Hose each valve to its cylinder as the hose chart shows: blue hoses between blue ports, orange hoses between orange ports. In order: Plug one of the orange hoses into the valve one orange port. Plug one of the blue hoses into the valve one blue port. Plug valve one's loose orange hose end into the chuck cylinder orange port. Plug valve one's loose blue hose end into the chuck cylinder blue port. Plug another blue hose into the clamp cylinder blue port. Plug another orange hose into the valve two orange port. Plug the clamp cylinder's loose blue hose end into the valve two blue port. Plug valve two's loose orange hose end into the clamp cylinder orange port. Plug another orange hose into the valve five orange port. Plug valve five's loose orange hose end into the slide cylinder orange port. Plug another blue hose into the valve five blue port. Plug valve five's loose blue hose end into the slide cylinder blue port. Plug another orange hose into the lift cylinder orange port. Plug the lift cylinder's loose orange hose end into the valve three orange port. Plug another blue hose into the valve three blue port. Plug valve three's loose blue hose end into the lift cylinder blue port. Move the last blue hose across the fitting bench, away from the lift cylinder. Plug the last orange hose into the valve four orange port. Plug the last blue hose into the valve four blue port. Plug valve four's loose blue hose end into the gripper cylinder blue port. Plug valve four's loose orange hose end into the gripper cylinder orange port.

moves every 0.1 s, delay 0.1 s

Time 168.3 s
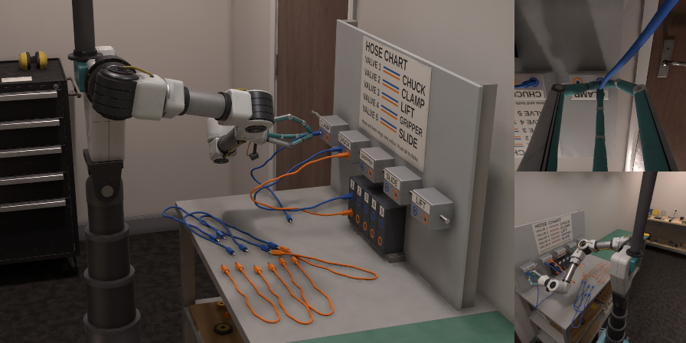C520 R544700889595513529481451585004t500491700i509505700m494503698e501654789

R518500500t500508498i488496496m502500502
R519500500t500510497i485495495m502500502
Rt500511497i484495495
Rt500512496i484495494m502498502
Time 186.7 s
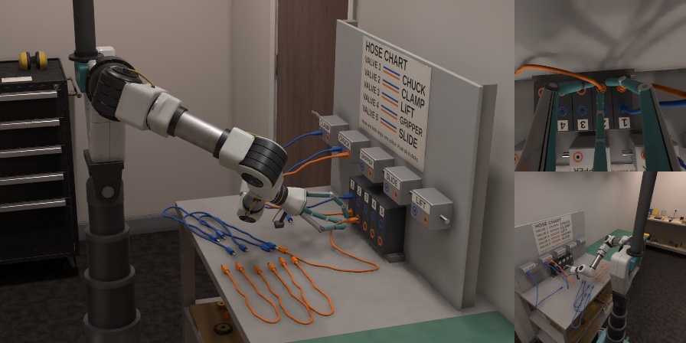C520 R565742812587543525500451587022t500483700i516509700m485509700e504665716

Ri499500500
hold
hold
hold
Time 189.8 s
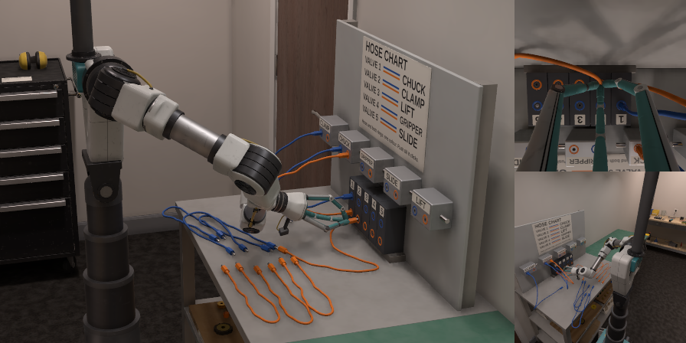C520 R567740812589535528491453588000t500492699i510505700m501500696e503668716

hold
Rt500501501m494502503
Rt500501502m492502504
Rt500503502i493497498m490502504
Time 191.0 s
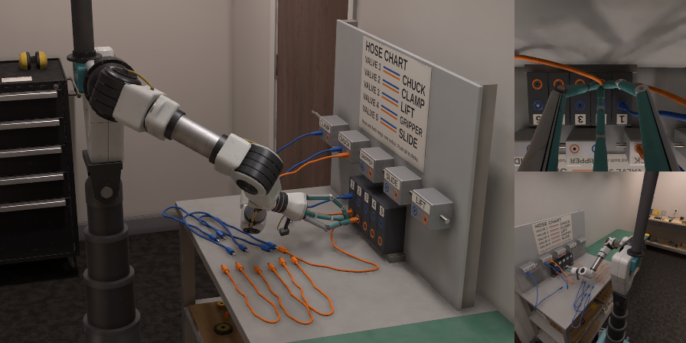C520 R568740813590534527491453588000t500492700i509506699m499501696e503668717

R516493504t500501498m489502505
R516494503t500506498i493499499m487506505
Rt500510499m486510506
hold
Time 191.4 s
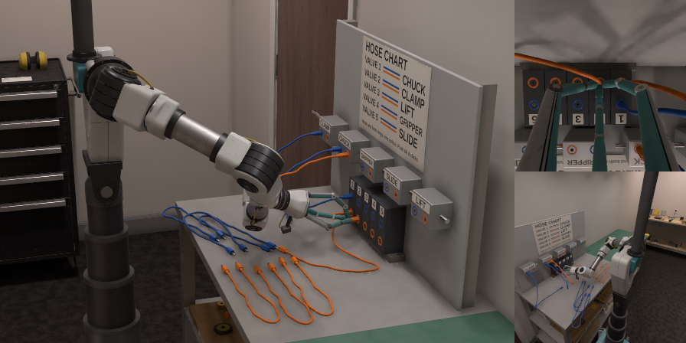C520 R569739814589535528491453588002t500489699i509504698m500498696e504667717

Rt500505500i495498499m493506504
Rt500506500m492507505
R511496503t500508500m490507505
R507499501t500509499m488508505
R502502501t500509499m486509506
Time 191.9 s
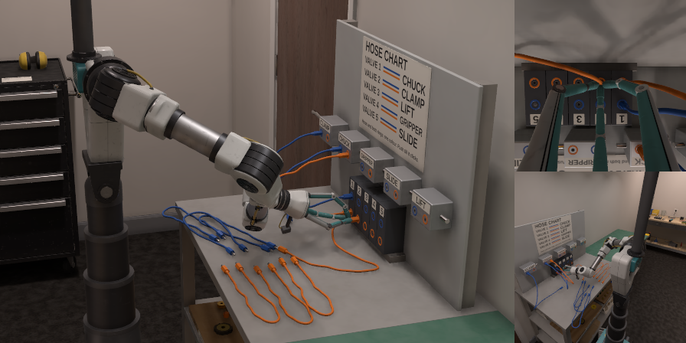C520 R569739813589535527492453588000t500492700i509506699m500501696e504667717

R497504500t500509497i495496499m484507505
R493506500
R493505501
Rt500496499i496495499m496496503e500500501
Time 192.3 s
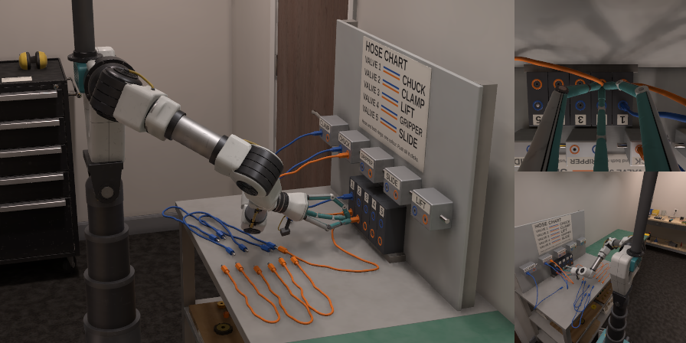C520 R568740812590534527491453588002t500496700i507509699m497505697e503668716

Rt500495498i496495499m503494501
Rt500495498i496496499m507496499
Ri498498499m505500498
Rt500501501i508505500m508501497
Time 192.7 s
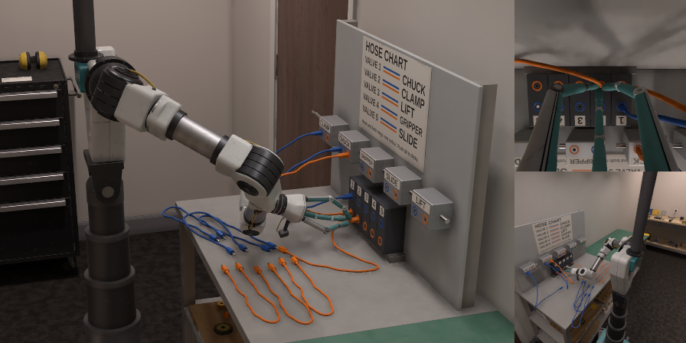C520 R567741813590534527491453588006t500491698i504508699m490502701e503669717

Rt500503501i506503498m511501495
Rt500503501i507504499m513500495
Ri510505500m513498495
Ri510506502m508495498
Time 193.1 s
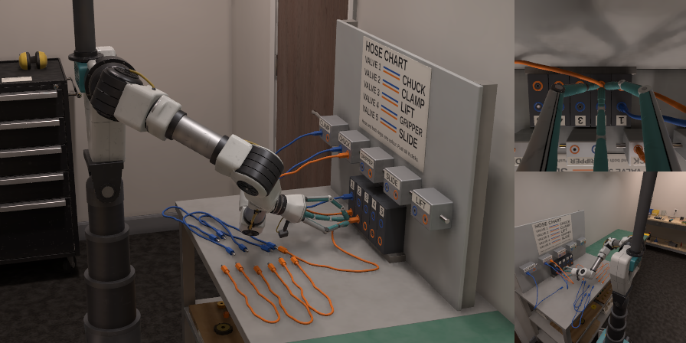C520 R567741812590534527491453588007t500492699i510512698m497506698e503668717

Rm505492499
Rm501490501
Rm498489501
Rm495490502
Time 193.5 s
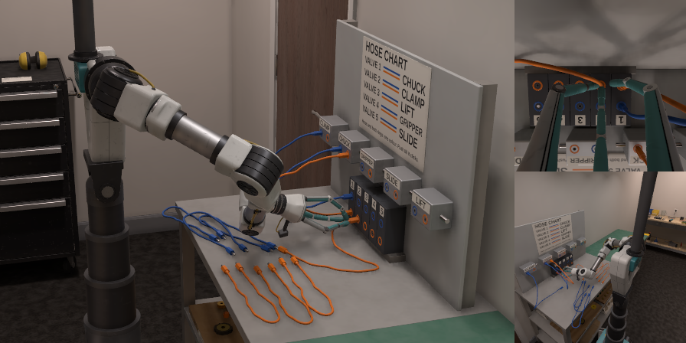C520 R567741813590534527491453588013t500491700i519517699m498504699e503668717

Rm492491501
Rm495497499
Ri502498500m501504498
Ri503497500m504506499
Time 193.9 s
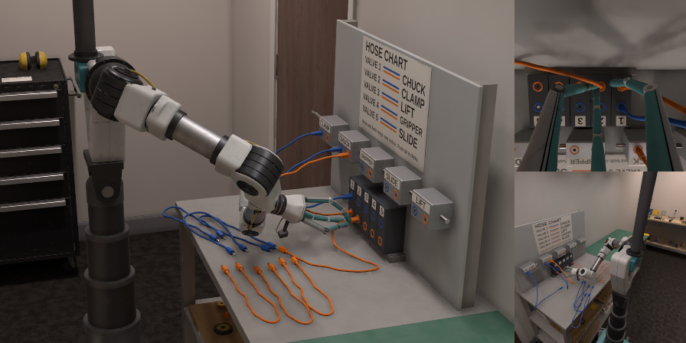C520 R567742812590534527491453588018t500492700i519517699m490496701e503669717

Ri503497500m505505499
Rm505504499
Rm507506498
Rm509507498
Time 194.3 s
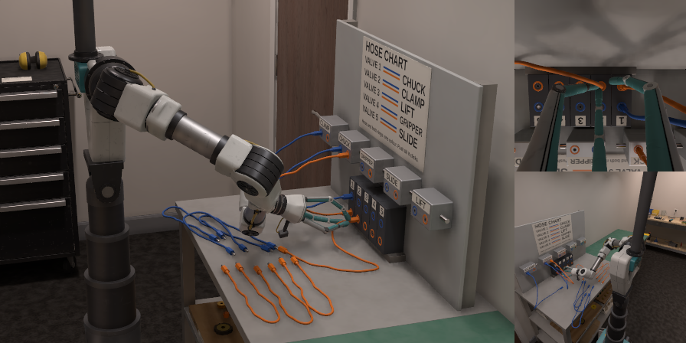C520 R567741812590534527491453588015t500493699i522514700m492502700e503668717

R498497500m509506498
R497493496m508503498
R495488490m503496499
R492479486m496494501
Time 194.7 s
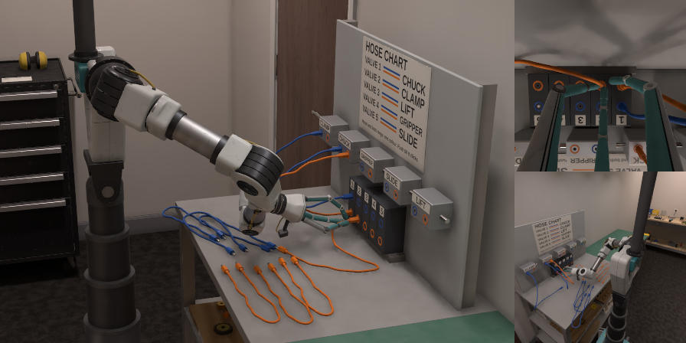C520 R567741812590534527491453588016t500493699i523514700m501509698e503668716

R489471483m493495502
R485462485500501501500e498479475
R480455489500503503500e500477479
R475451496498506506500e504477490
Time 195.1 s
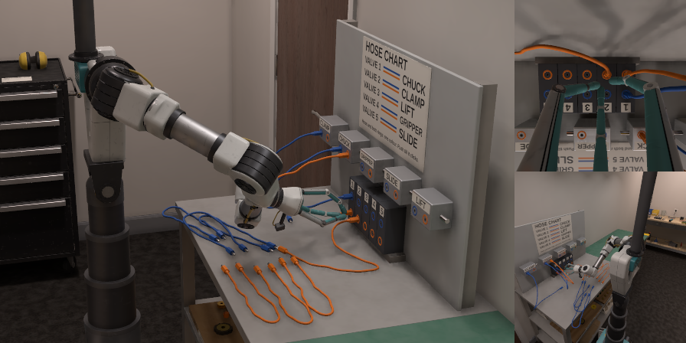C520 R564732807590534527492453588013t500493699i523514700m496504699e502664709

R469451505496509511500e509479504
R464452513491509517500
R460454521486505522500
R458457526481499526500
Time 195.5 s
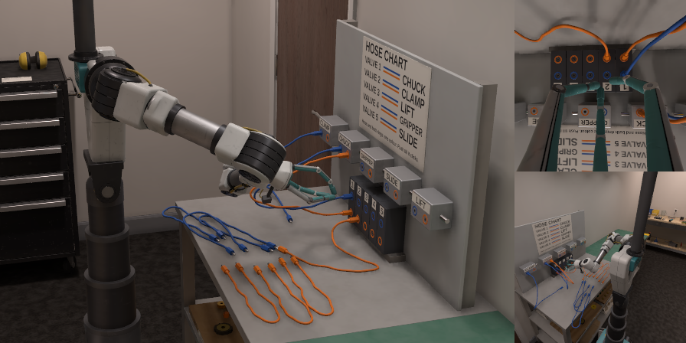C520 R554717806587545518504456590014t500493699i523514700m495504700e505656709

R458461530477492528500
R460467535477486529500e518450539
R463475541478483529500
R466483547483486528500
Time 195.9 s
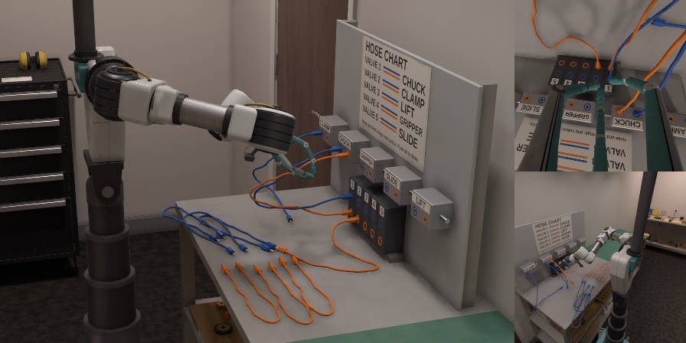C520 R540705815568573509508481598014t500493699i523514700m495504700e512642721

R470489552488492527500
R476496555493503524500
R482503555498514520500
R487512550502525515500
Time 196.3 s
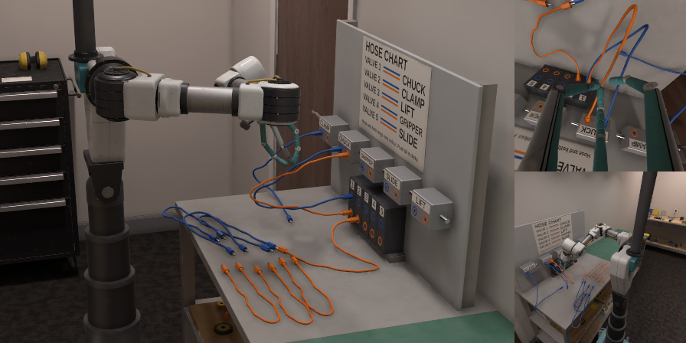C520 R528702831541591501500499600014t500493699i523514700m495504700e515633741

R492519541505534509500e495516547
R495524531505539504500e493520539
R498525523505541501500e493519531
R498526518505541499500
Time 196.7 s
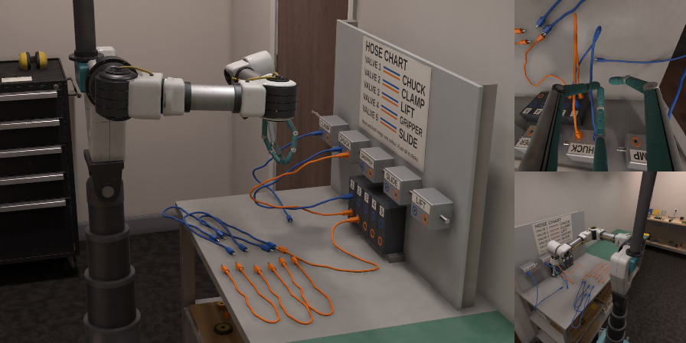C520 R524708846526596493535497594014t500493699i523514700m495504700e514637760

R499525516505540497500
R499524513505540496500
R499522511504541495500
R499521508504541495500
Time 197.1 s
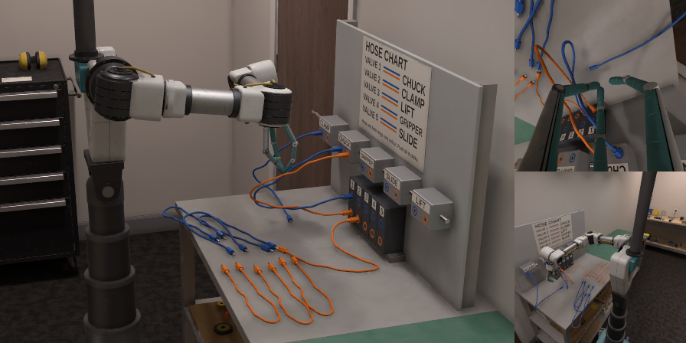C520 R524717851523596486575492566014t500493699i523514700m495504700e511644769

R500519505503541495500e491516518
R500518503503540494500
R500518502502540494500
R500518501502541494500e493505514
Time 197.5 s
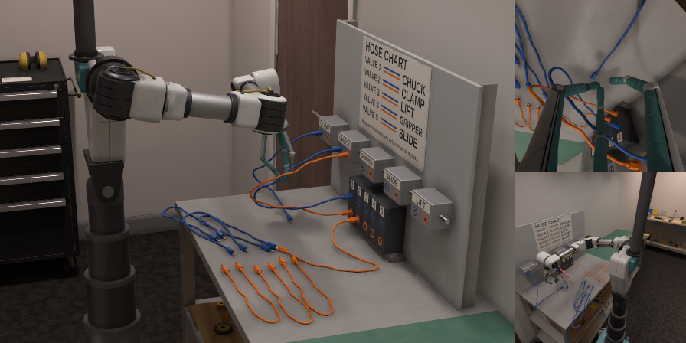C520 R524725853520596479596485522014t500493699i523514700m495504700e508651776

R500518499502541494500e495501512
R501517497502541494500
R500518496502541494500
R500520495502541495500
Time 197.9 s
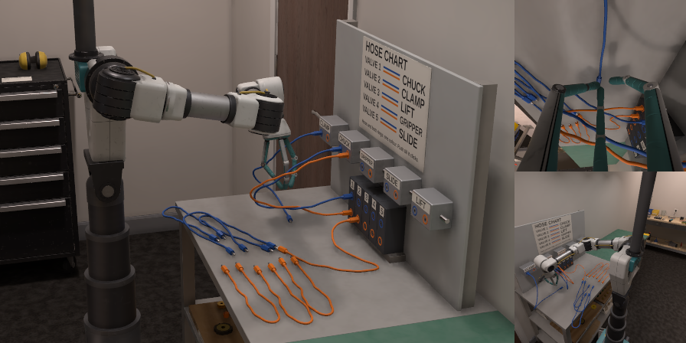C520 R524731852515595473594478474014t500493699i523514700m495504700e506653780

R501521495503541495500
R501521494503536496500
R501518495503527497500e498511494
R500512496503517498500e500507495
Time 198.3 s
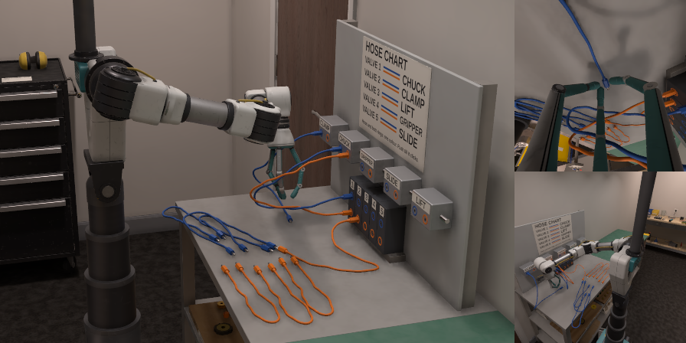C520 R524738850506595471570475433014t500493699i523514700m495504700e503659781

R499506498
R498502500501503500500
hold
R499499501
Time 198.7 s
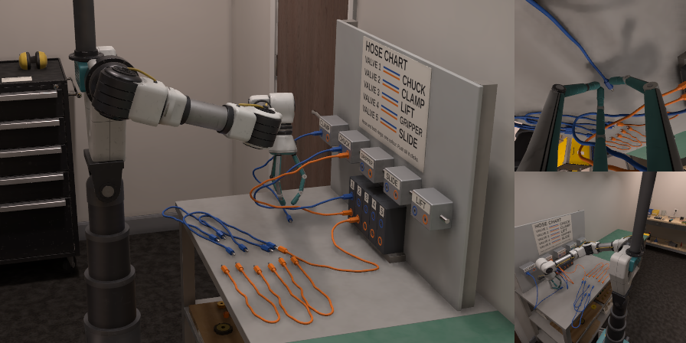C520 R524742849503596473559476423014t500493699i523514700m495504700e503661779

hold
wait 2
R500503499500499499500
R500508498500498499500
R501515496500497499500
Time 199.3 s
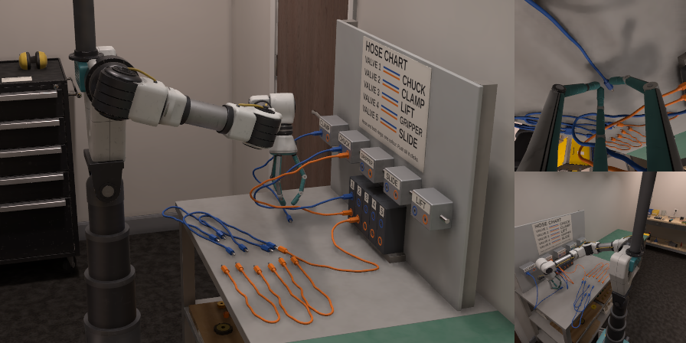C520 R524743849503596473559476423014t500493699i523514700m495504700e503661779

R501518496500497500500
R501519496
R500517498
R499512499
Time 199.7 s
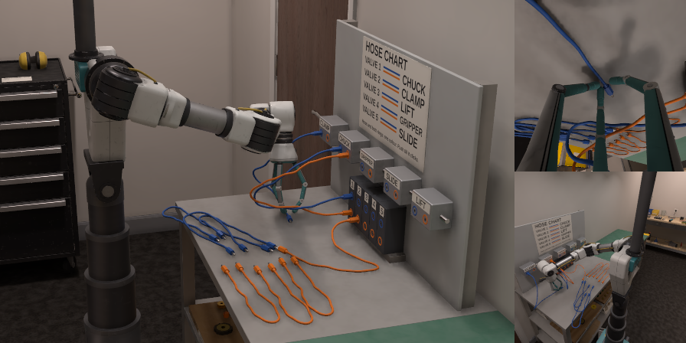C520 R525749848504596473561476425014t500493699i523514700m495504700e503664778

R499507501
R498503501
Rt500500501
R499502500t500499502
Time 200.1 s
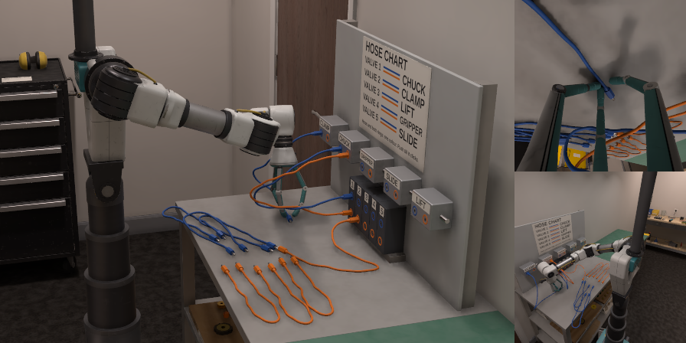C520 R525751848504596473561476425013t500495699i523514700m495504700e502666779

Rt500498503
Rt500496503
Rt500496501i491494500m505496496
Rt500503497i485491495
Rt500505496i485491495
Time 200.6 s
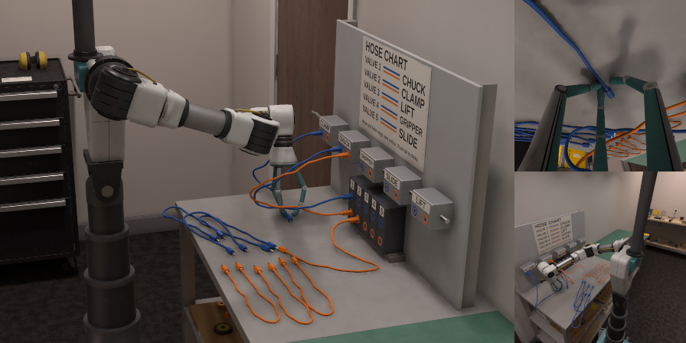C520 R525751848504596473561476425011t500495700i521512700m495504699e502666779

Rt500508495i485491494
Rt500511495
Rt500510497i487491495
Rt500505500i487491495
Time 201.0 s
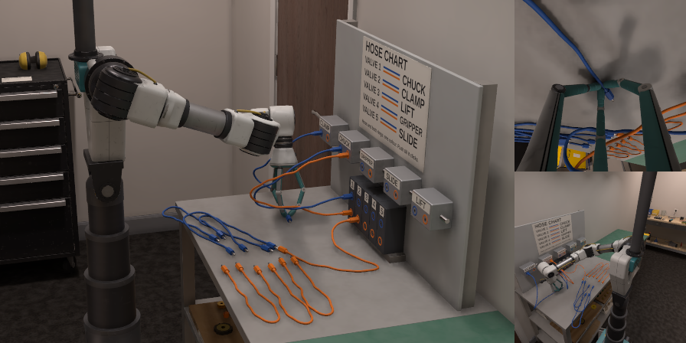C520 R525752848504596473561476425003t500496697i511507697m496504697e502666779

Rt500503500
Rt500505499
Rt500507498i486491494
Rt500509498
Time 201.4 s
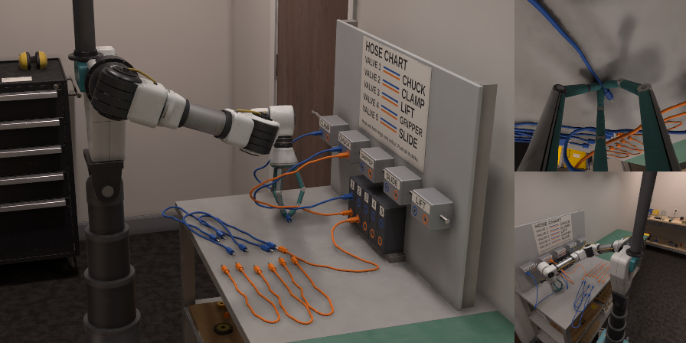C520 R525751848504596473561476425003t500496698i510507697m495504698e502666779

Rt500511497
Rt500512496
Rt500512496
Rt500513495
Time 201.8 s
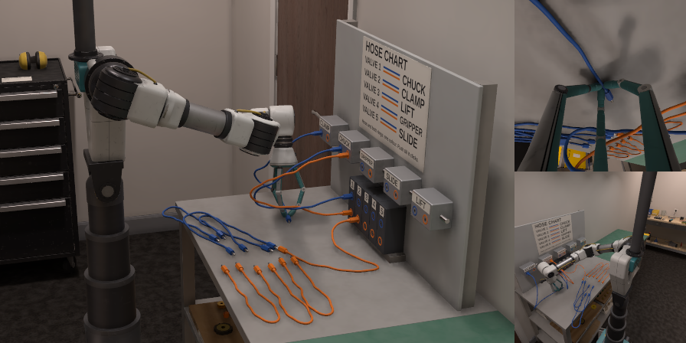C520 R525751848504596473561476425003t500498698i510509697m495505698e502666779

Rt500513494
Rt500508496
R499500500t500503498i487489494
R499496501500499500500t500501499
R498491503500497500500
R497480506500494500500
